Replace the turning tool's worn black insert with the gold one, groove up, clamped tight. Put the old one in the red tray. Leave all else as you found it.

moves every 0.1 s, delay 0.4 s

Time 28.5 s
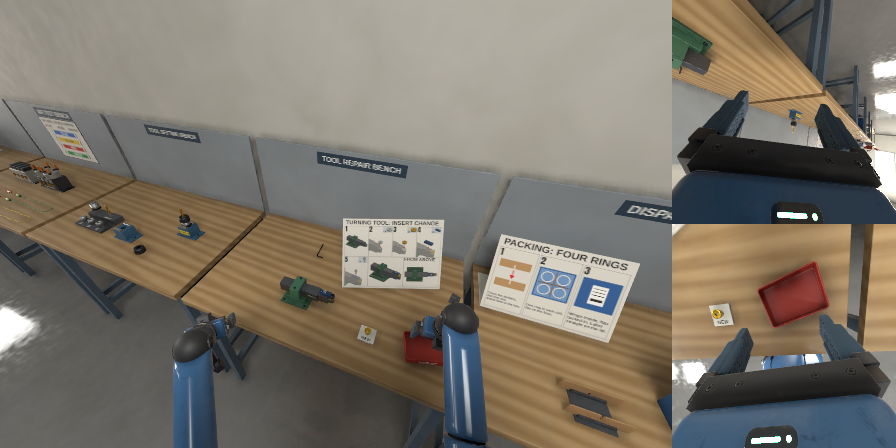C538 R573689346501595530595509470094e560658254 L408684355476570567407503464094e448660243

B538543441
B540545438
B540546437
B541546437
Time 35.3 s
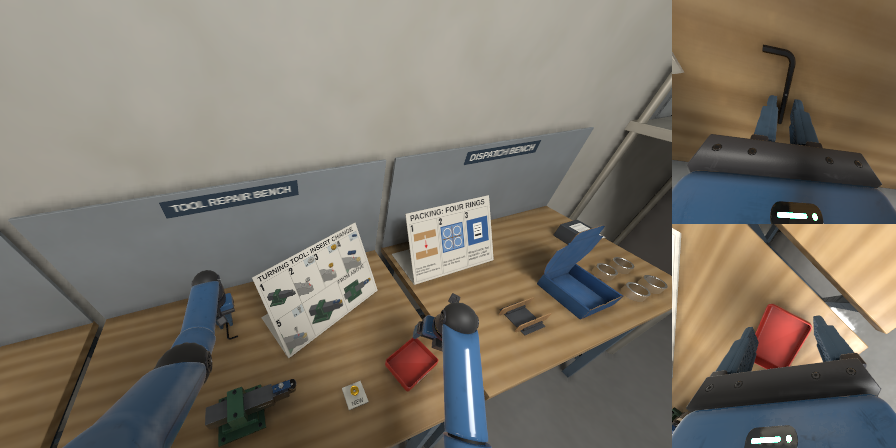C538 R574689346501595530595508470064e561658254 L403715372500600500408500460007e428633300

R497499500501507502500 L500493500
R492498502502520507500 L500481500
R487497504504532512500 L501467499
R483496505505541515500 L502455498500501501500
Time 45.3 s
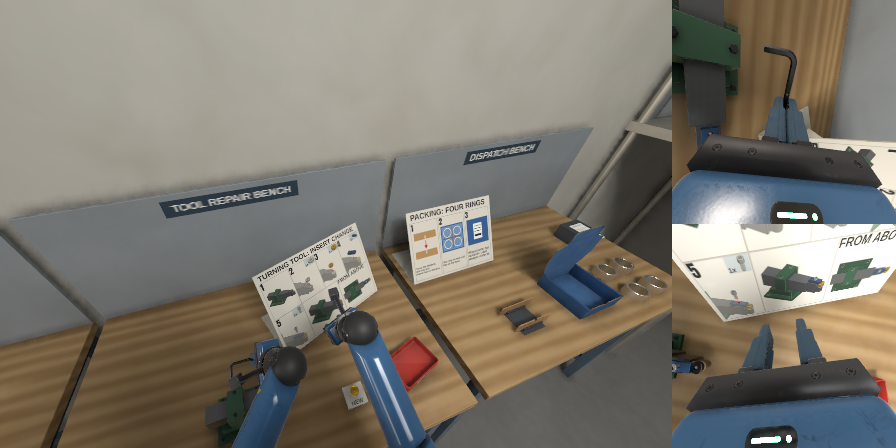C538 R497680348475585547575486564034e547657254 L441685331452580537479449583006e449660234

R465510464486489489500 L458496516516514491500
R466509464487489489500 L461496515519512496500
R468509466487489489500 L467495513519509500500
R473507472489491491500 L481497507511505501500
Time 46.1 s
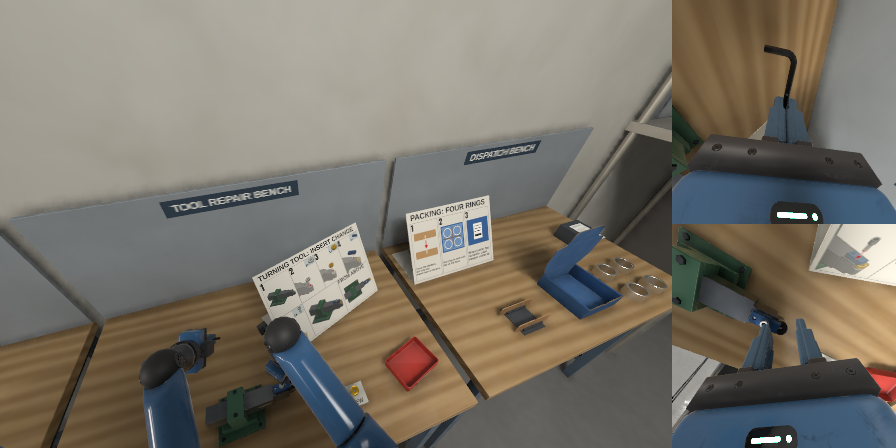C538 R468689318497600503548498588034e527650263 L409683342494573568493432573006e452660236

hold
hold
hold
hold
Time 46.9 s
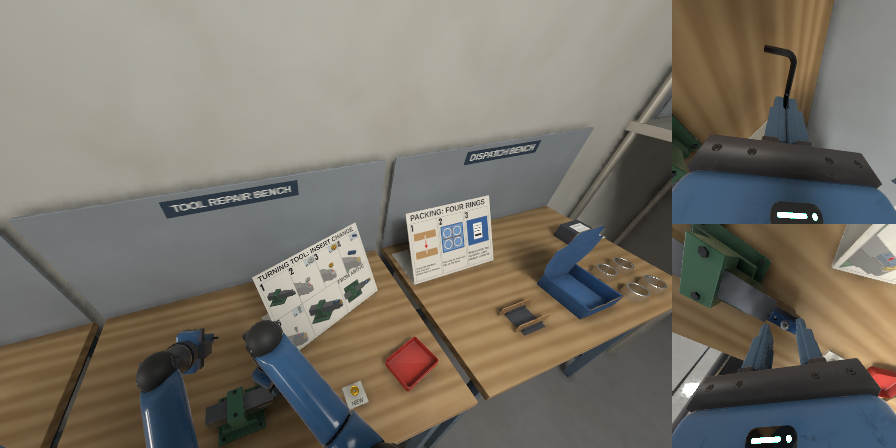C538 R465690315501600500546500589034e524648264 L409683342494573568493432573006e452660235

hold
hold
hold
hold
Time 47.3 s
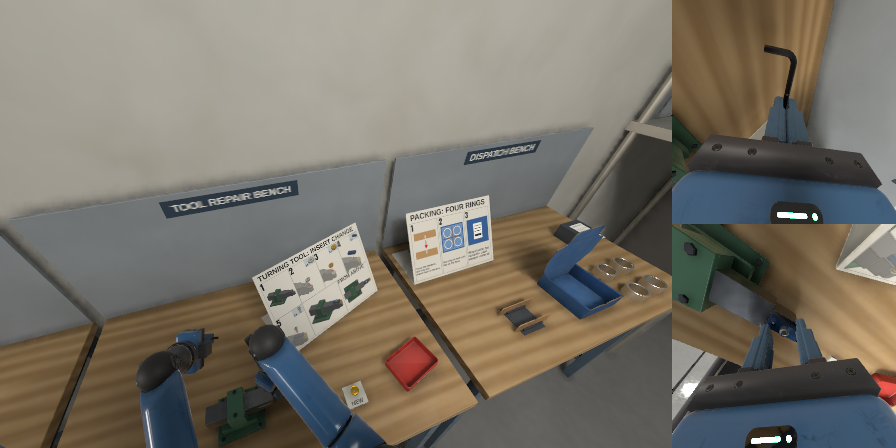C538 R465695315500600500545500589022e525649263 L409683342494573568493432573006e452660235

R500500500500500500488
hold
hold
hold
R500500500500487500497
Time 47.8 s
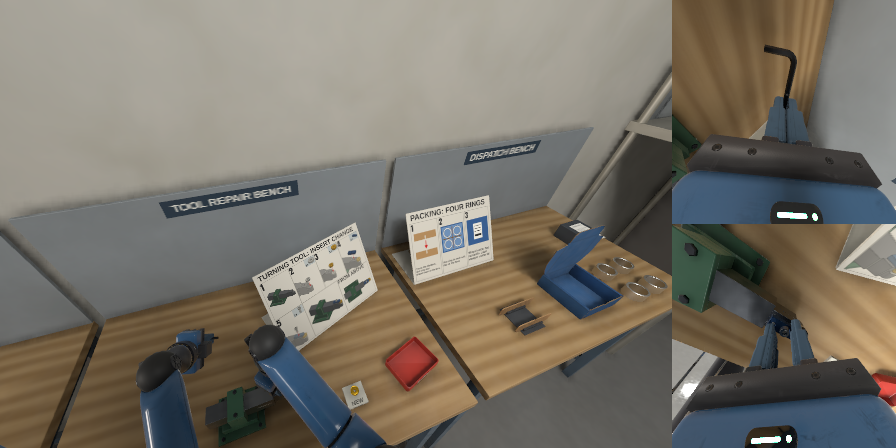C538 R465695315500600500545500589012e525649263 L409683342494573568493432573006e452660235

R500500500500463500500
R500499500500447500500
R500499500500442500500
R500499500500441500500
R500499500500442500500
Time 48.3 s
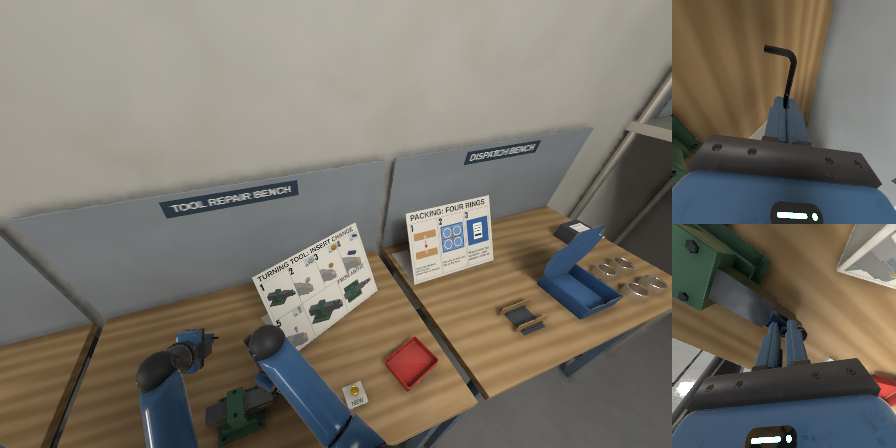C538 R465695315500600500530500595012e525649263 L409683342494573568493432573006e452660235

R500499500500442500500
R500499500500441500500
R500499500500441500500
R500499500500441500500
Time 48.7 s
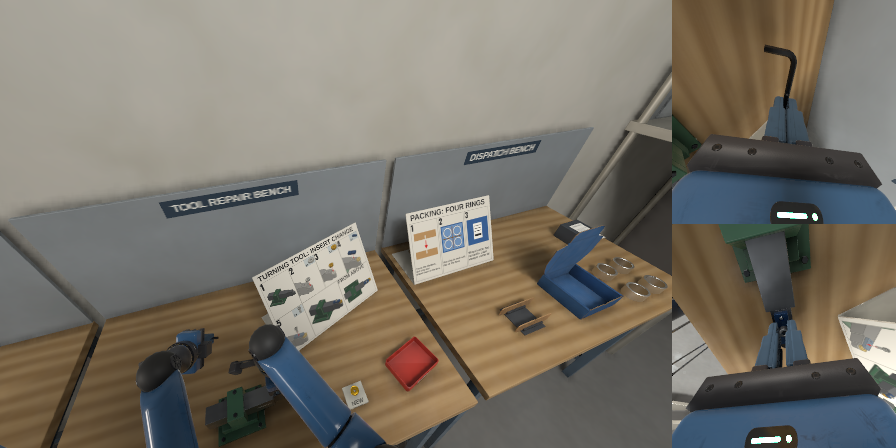C538 R465695315500600500437500578012e525649263 L409683342494573568493432573006e452660235

R500499500500441500500
R499499500500442500500
R499499500500442500500
R499499500500441500500
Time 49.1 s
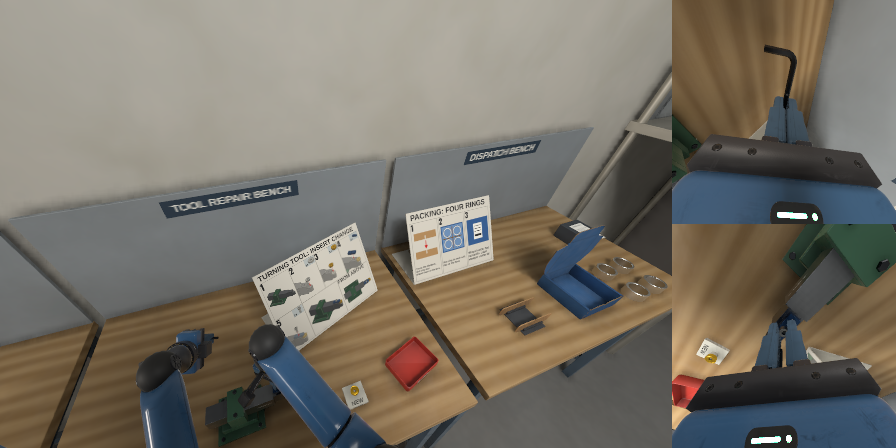C538 R465695315500600500401500511012e525649263 L409683342494573568493432573006e452660235

R499499500500441500500
R499499500500441500500
R499499500500441500500
R499499500500441500500
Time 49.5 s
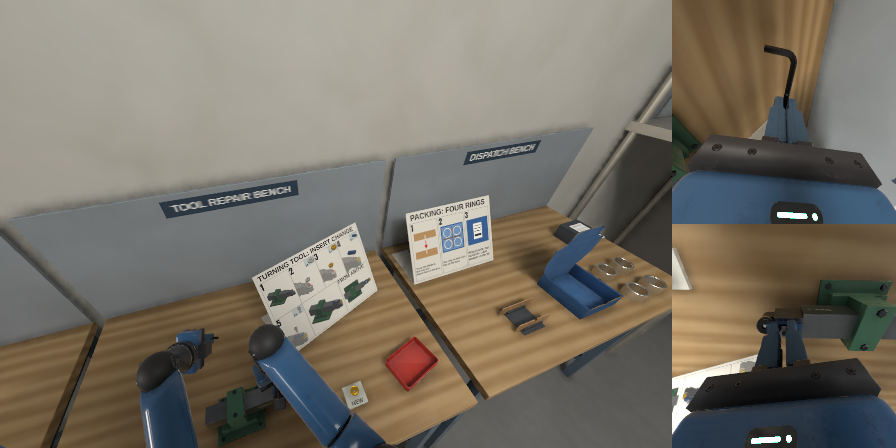C538 R465695315500600500429500430012e525649263 L409683342494573568493432573006e452660235

R499499500500442500500
R499499500500442500500
R499499500500441501500
R499499500500441501500
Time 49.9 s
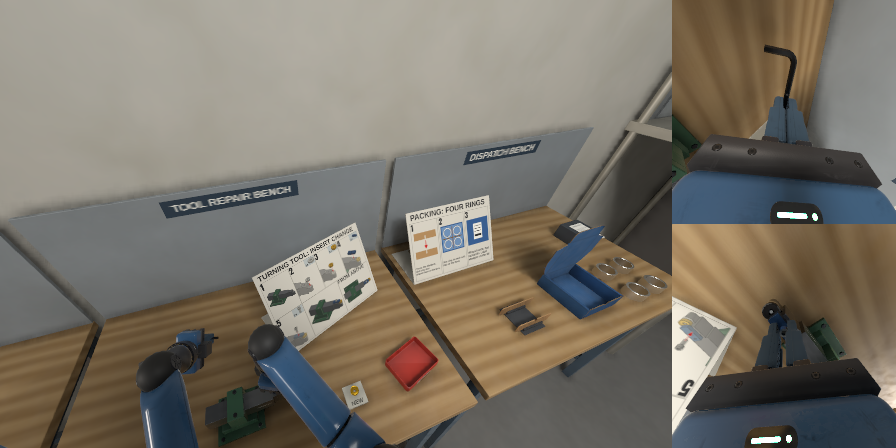C538 R465695315501600500510500401012e525649264 L409683342494573568493432573006e452660235

R499499500500441500500
R499499500500441500500
R499499500500442500500
R499499500500442501500
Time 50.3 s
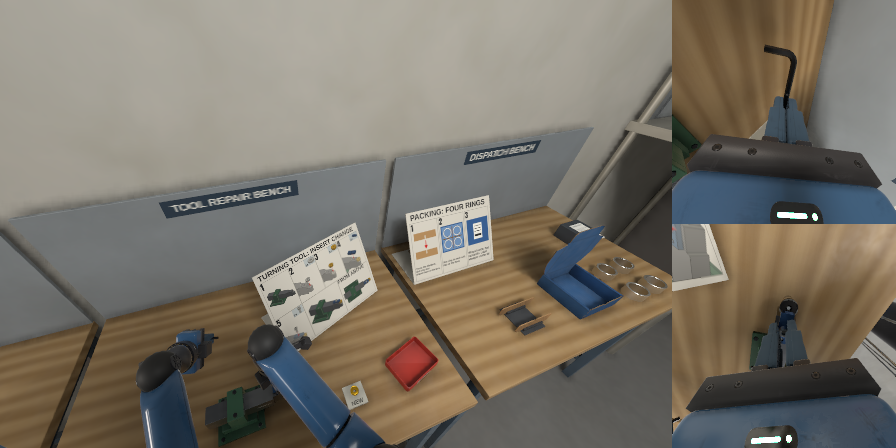C538 R465695315500600500589500455012e525649263 L409683342494573568493432573006e452660235

R499499500500454501500
R499499500500478500500
R499500500500495500500
hold
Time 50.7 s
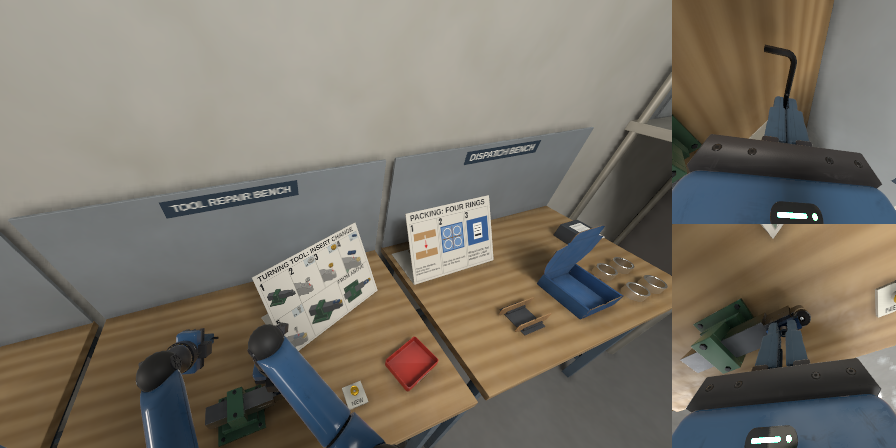C538 R465695315501600500595499530012e525649263 L409683342494573568493432573006e452660235

hold
R500500500500500500509
hold
hold
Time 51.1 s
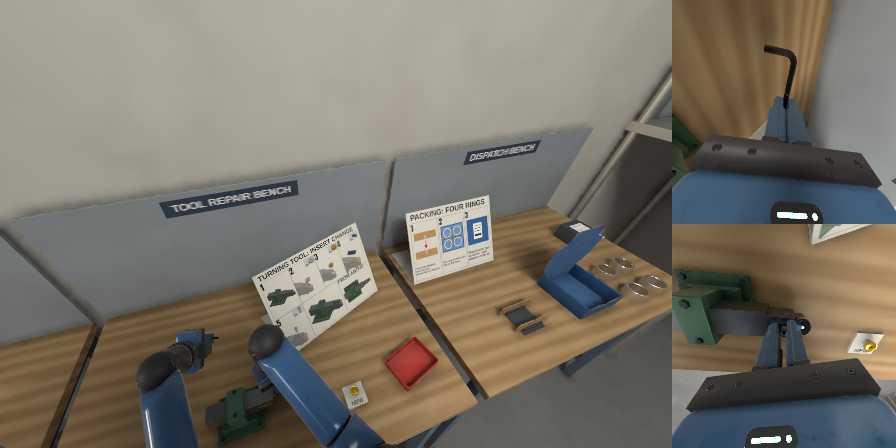C538 R465695315500600500581500558012e525649264 L409683342494573568493432573006e452660235

hold
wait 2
R500499500500514500500
R500499500500538500500
R500500500500553500500
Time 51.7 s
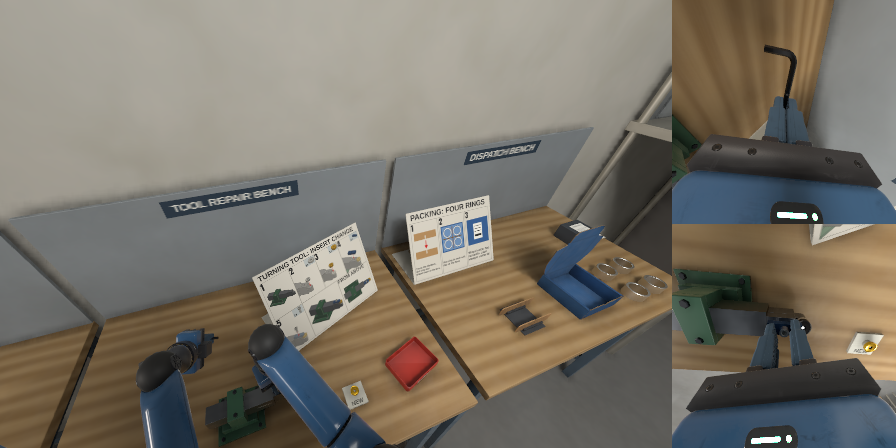C538 R465695315500600500581500558021e525649263 L409683342494573568493432573006e452660235

R500500499501558500500
R500500499501559500500
R500500500500559500500
R500500500500559500500
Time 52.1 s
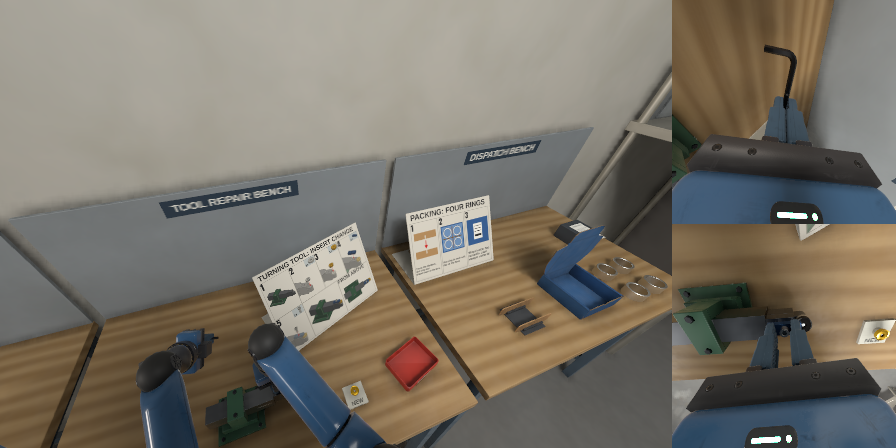C538 R465694315500600500597500524021e525649264 L409683342494573568493432573006e452660235

R500499500500559500500
R501499500500559500500
R501500500500559500500
R500500500500559500500
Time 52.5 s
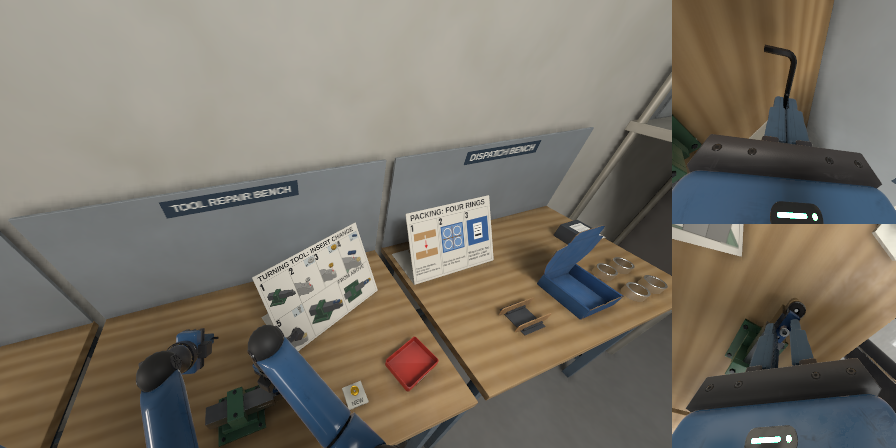C538 R465695315500600500580500440021e525649263 L409683342494573568493432573006e452660235

R500500500500559500500
R500499500500559500500
R500500499500559500500
R500500499500559500500
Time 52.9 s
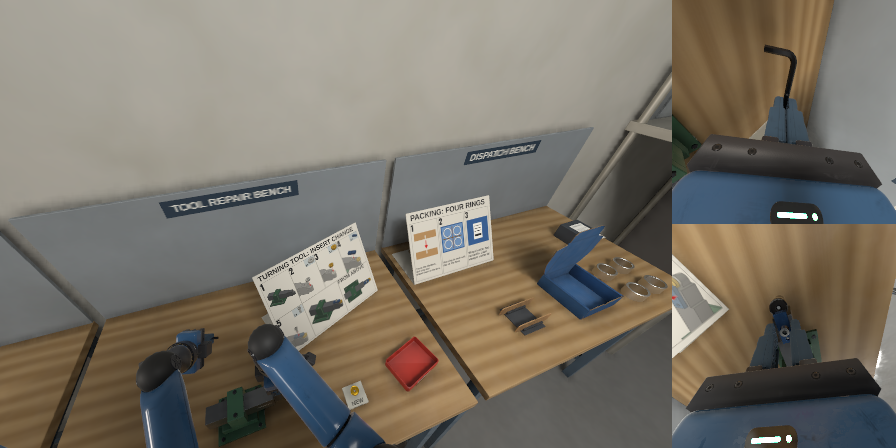C538 R465695315501600500503500400021e525649264 L409683342494573568493432573006e452660235

R500500500500559500500
R500499500500559500500
R500499500500559500500
R500500500500559500500
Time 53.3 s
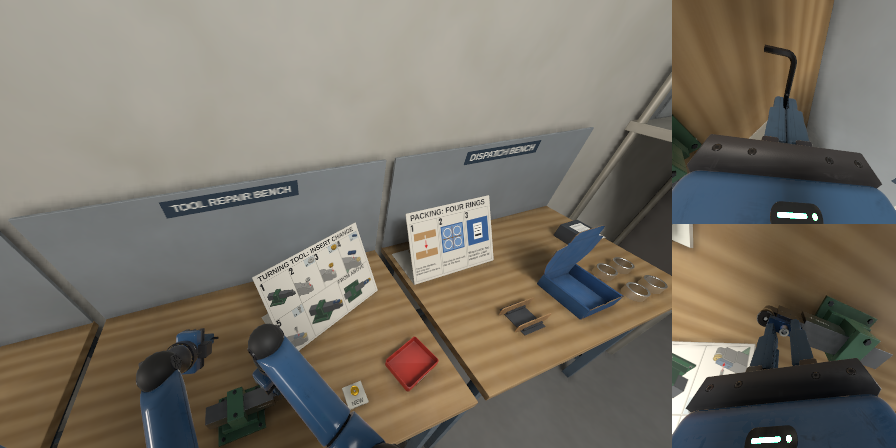C538 R465694315501600500424500435021e525648264 L409683342494573568493432573006e452660235

R500500500501559500500
R500500500501559500500
R500500499500559500500
R500500500500559500500
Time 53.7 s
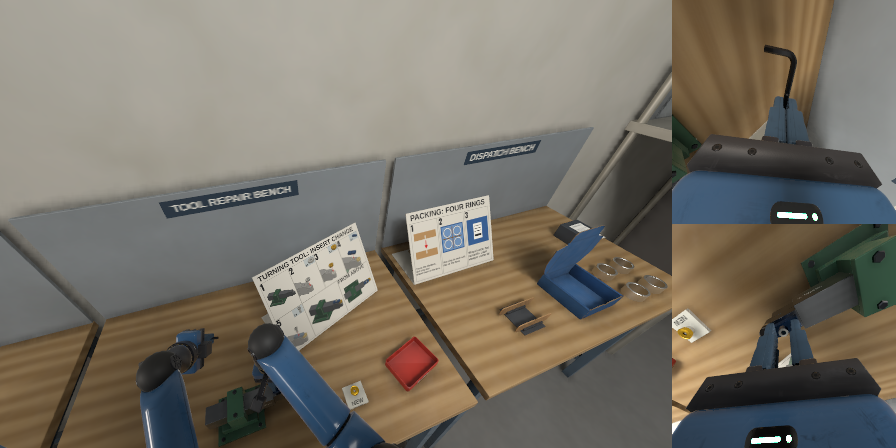C538 R465694315500600499405501530021e525648264 L409683342494573568493432573006e452660235

R500499500500559500500
R500499500500546500500
R500500500500522500500
hold
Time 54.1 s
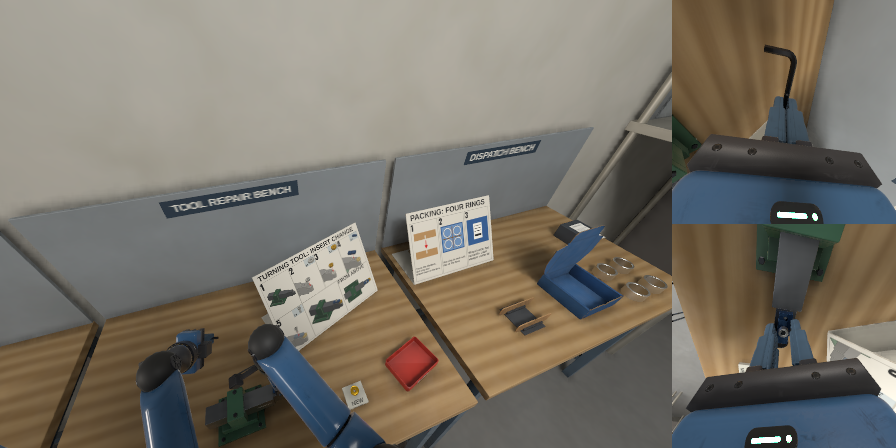C538 R465695315500600500454501589021e525649264 L409683342494573568493432573006e452660235

hold
R500499500500499500489
hold
hold
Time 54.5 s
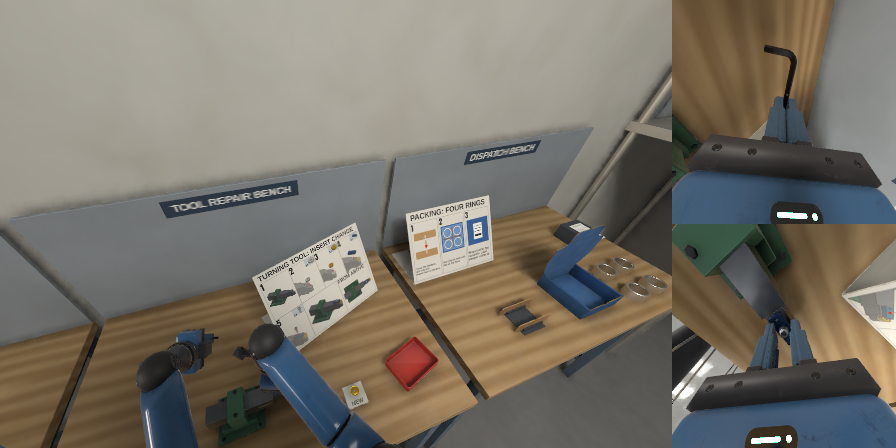C538 R465695315500600499505501600021e525648264 L409683342494573568493432573006e452660235

hold
R501500500501497500500
R501500500501478500500
R501500500500456500497
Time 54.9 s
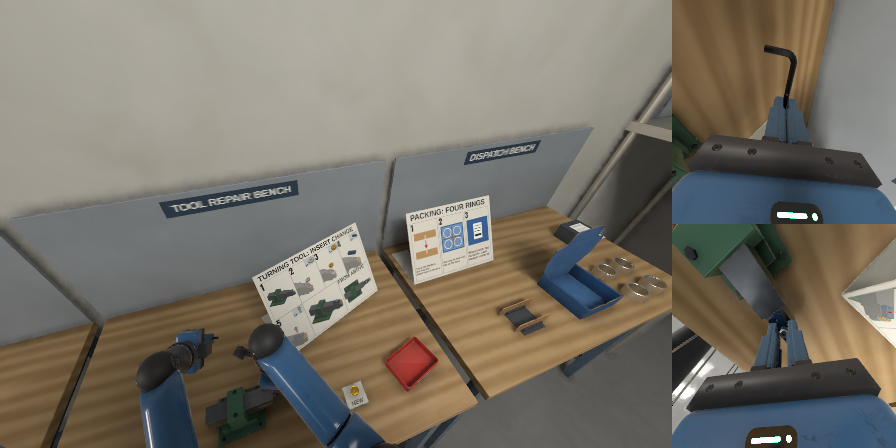C538 R465694315500600499505501600012e525648264 L409683342494573568493432573006e452660235

R500500500500447500500
R500500500500446500500
R500500501500446500500 L500500500
R500500501500445500500
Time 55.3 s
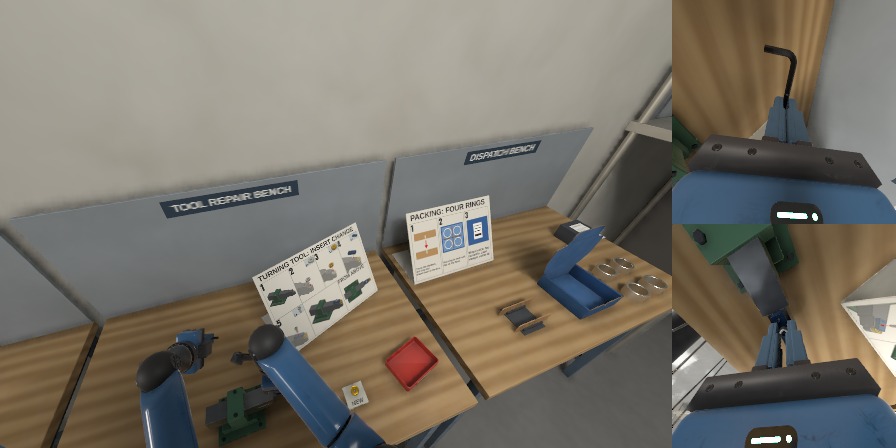C538 R465694315500600500461500592012e525649264 L409683342494573568493432573006e452660235

R500500501500445500500
R500500501500446500500
R500500501500446500500
R500500501500445500500
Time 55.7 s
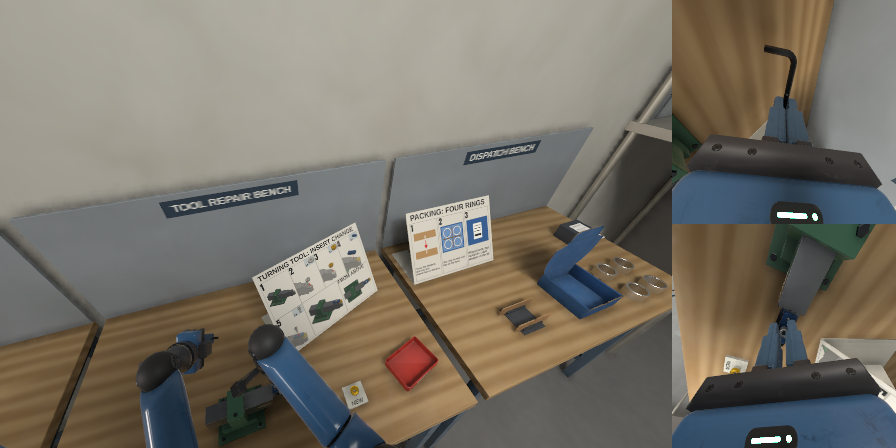C538 R465694315500600500410500544012e525649264 L409683342494573568493432573006e452660236

R499500501500445500500
R499500501500446500500
R499500501500446500500
R499500501500446500500
